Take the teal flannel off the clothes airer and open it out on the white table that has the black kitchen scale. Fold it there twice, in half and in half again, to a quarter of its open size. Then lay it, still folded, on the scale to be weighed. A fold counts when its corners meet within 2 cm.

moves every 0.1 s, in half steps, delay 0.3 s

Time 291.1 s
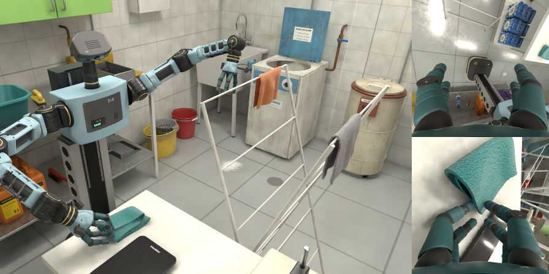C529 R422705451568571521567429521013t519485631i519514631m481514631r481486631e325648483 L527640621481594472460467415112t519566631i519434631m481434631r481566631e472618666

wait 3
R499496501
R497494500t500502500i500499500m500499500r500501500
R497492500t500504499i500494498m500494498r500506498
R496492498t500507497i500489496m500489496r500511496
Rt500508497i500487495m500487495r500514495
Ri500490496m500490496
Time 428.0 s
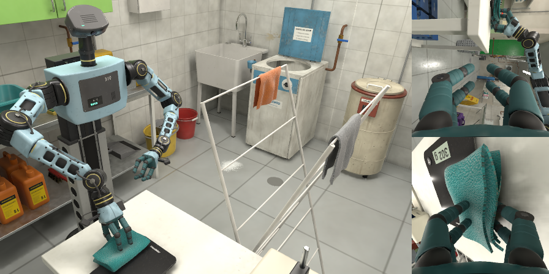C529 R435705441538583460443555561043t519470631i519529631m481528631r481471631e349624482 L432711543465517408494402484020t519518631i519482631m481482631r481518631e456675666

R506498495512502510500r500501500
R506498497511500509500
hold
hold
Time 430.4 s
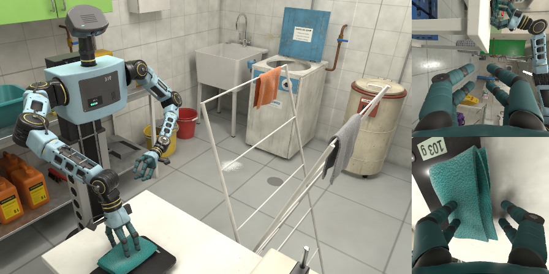C529 R439706439523594476435534569075t519452631i519544631m481543631r481453631e361626484 L432711543465517408494402484020t519518631i519482631m481482631r481518631e456675666

R506498497504500504500t500499500
R506498497t500498501i500505500m500505500r500495500
R506498497503500503500t500499501m500504500
R506500497503500503500t500496500i500505500m500506500r500495499
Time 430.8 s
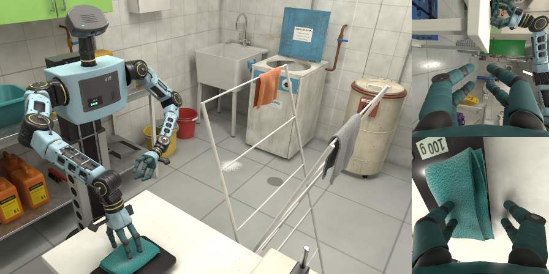C529 R440706438521595478435530569085t518447631i519548631m481548631r481447631e365628485 L432711543465517408494402484020t519518631i519482631m481482631r481518631e456675666

R504500496503500503500
R503500497503500503500t500495499i500505499m500505499r500495499
R506498497503500503500t500495500i500504500m500504500r500496500
R504498499503500503500t500496500
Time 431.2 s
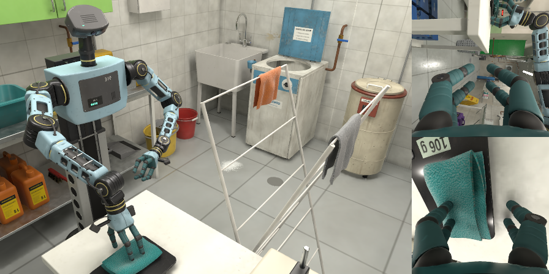C529 R441706437519596480434528570092t518445631i519553631m481553631r481442631e368629486 L432711544465517408494402484020t519518631i519482631m481482631r481518631e456675666

R503498500m500501500r500500501
Ri500498500m500498500r500504501
Rt500506502i500491502m500491502r500512503
Rt500513502i500481502m500482502r500521503
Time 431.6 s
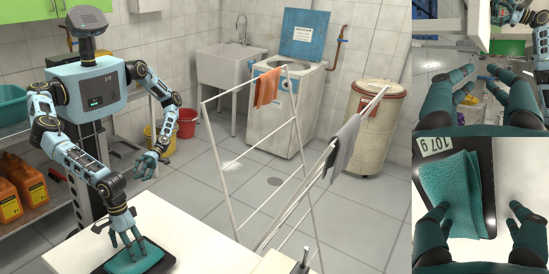C529 R442706436518597482434525570102t518439631i519557631m481558631r481438630e371630488 L432711543465517408494402484020t519518631i519482631m481482631r481518631e456675666

Rt500517502i500476501m500477501r500526502
Rt500512501i500483500m500483500r500519501
Rt500507500i500493499m500493499r500510500
Rt500505498i500499498m500496498r500506498
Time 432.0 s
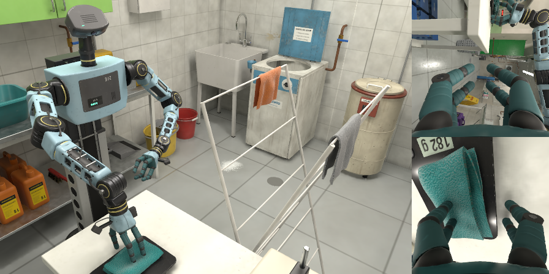C529 R442705436518597482434525570083t518447633i519546633m481547633r481449633e372631489 L432711544465517408494402484020t519518631i519482631m481482631r481518631e456675666

Ri500502498m500498498r500503498 L500500500
hold
Rt500504499i500500499m500496499r500504499
Rt500504500m500496500
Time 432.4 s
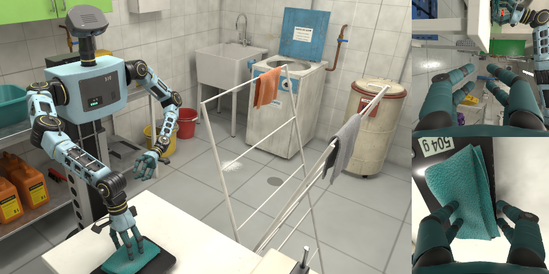C529 R442705436518597482434526570063t518456632i519535632m481539632r481459632e372630488 L432711544465517408494402484020t519518631i519482631m481482631r481518631e456675666

Rt500500501i500503501m500501501r500500501
R497500503t500488502i500516502m500513502r500487502
R498498504t500481501i500526501m500523501r500477501
R498496504t500479499i500526499m500524499r500476499
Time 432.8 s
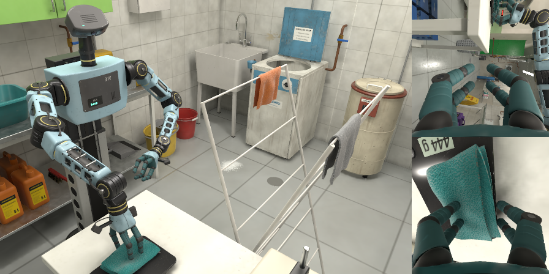C529 R442705436518597482434526570061t518459631i519535631m481539631r481460631e372630488 L432711544465517408494402484020t519518631i519482631m481482631r481518631e456675666

R498492504t500482497i500518498m500517498r500480497
R496488504t500487497r500486496
R494482505t500497499r500494498
R494478505t500502501r500501501
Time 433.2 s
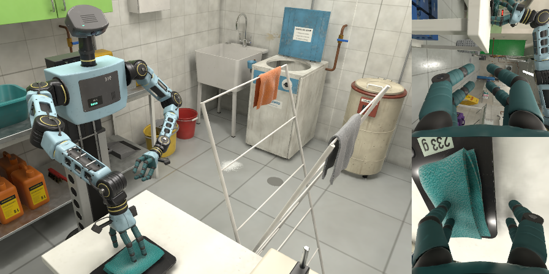C529 R442705437518597482434525570106t518438632i519560632m481560632r481439632e372630488 L432711543465517408494402484020t519518631i519482631m481482631r481518631e456675666

R491468508t500504501
R488460511r500503501e482470489
R484454518499500499500
R481452526496500496500r500501500
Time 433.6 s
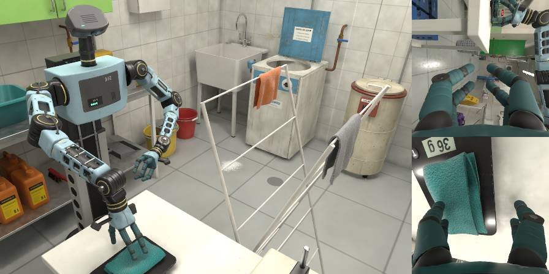C529 R442702437517597482434525570112t518432631i519566631m481566631r481431630e370629488 L432711543465517408494402484020t519518631i519482631m481482631r481518631e456675666

R476460544488500490500
R472470561482500484500
R469478578477500478500
R467482585477500475500
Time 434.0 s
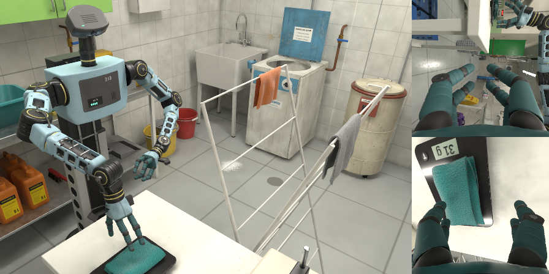C529 R440695440519596480434527570112t518434631i519566631m481566631r481434631e365623485 L432711543465517408494402484020t519518631i519482631m481482631r481518631e456675666

R474486575480500478500
R484492553488500484500
R492496529
R498498513497500497500
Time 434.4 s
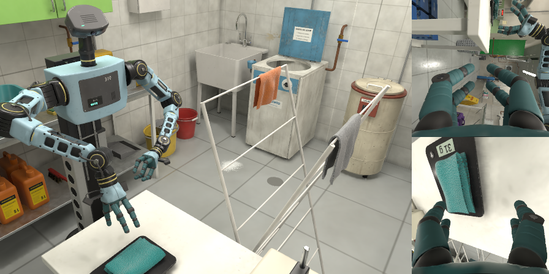C529 R435691451530590467439544565112t518434631i519566631m481566631r481434631e349616482 L432711543465517408494402484020t519518631i519482631m481482631r481518631e456675666

hold
hold
R497498503
hold
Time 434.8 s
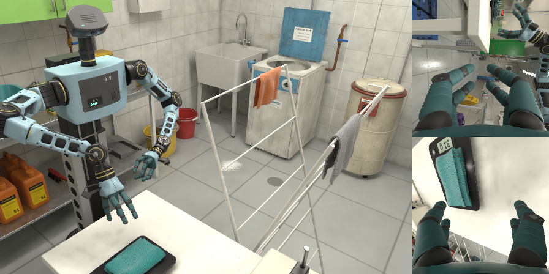C529 R434691456535586463441550563112t518434631i519566631m481566631r481434631e343616482 L432711543465517408494402484020t519518631i519482631m481482631r481518631e456675666

hold
hold
L501498501500496500500
L503498500500490500500
L507498499500482500500
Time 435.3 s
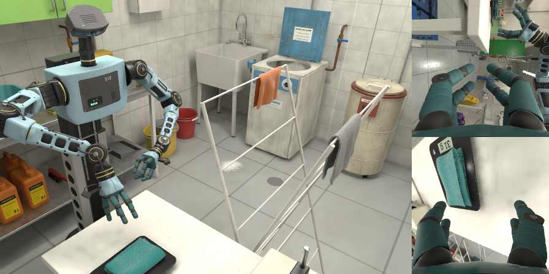C529 R434690456535586463441550563112t518434631i519566631m481566631r481434631e343616482 L432711543465517408494402484020t519518631i519482631m481482631r481518631e456675666

L510498496500474500500
L516496494500464500500
L519496491500458500500
L520496492499458499500
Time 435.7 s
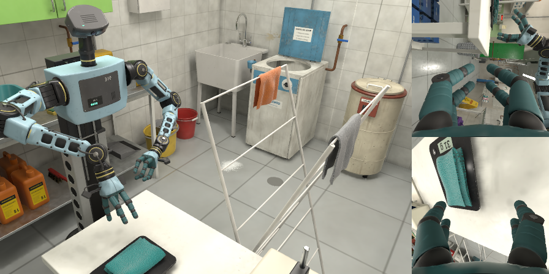C529 R434691456535586463441550563112t518434631i519566631m481566631r481434631e343616482 L433711543471517406495402483020t519518631i519482631m481482631r481518631e454675667

L519498494499460499500
L514498498500470500500
L510498499500478500500
hold
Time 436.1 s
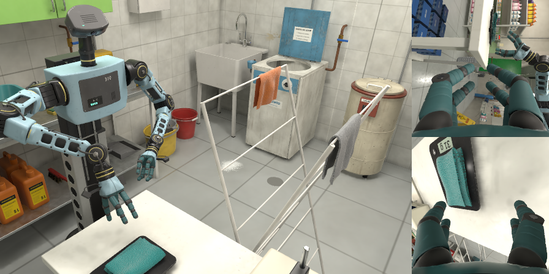C529 R434690456535586463441550563112t518434631i519566631m481566631r481434631e343616482 L436710541492517402498402483020t519518631i519482631m481482631r481518631e445680669

hold
hold
hold
R491494508501498501500
